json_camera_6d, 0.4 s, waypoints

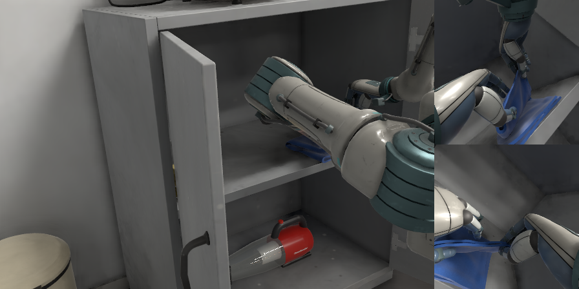R 363 -90 1249, -21 64 74, -45 -73 51, 1, tips 15 38 123, 21 54 121, 4 53 123, -13 48 119, -28 50 106. L 310 -33 1213, 2 25 97, 7 97 -25, 33, tips 15 -25 122, 21 -75 123, 4 -72 123, -12 -71 120, -28 -72 108. Camera 492, -7 -93 -36
{"right": {"position": [0.363, -0.090, 1.249], "rotation": [-0.867, 0.223, -0.446, -0.450, -0.733, 0.510], "gripper": 0.001, "thumb": [0.015, 0.038, 0.123], "index": [0.021, 0.054, 0.121], "middle": [0.004, 0.053, 0.123], "ring": [-0.013, 0.048, 0.119], "little": [-0.028, 0.050, 0.106]}, "left": {"position": [0.310, -0.033, 1.213], "rotation": [0.998, -0.068, -0.001, 0.066, 0.966, -0.252], "gripper": 0.033, "thumb": [0.015, -0.025, 0.122], "index": [0.021, -0.075, 0.123], "middle": [0.004, -0.072, 0.123], "ring": [-0.012, -0.071, 0.120], "little": [-0.028, -0.072, 0.108]}}

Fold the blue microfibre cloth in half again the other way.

{"right": {"position": [0.364, -0.090, 1.248], "rotation": [-0.867, 0.223, -0.446, -0.450, -0.733, 0.510], "gripper": 0.000, "thumb": [0.017, 0.057, 0.115], "index": [0.020, 0.046, 0.118], "middle": [0.005, 0.048, 0.121], "ring": [-0.013, 0.048, 0.119], "little": [-0.028, 0.050, 0.106]}, "left": {"position": [0.308, -0.038, 1.209], "rotation": [0.998, -0.069, 0.010, 0.070, 0.964, -0.256], "gripper": 0.046, "thumb": [0.015, -0.017, 0.122], "index": [0.021, -0.078, 0.123], "middle": [0.004, -0.078, 0.123], "ring": [-0.012, -0.079, 0.120], "little": [-0.028, -0.080, 0.107]}}
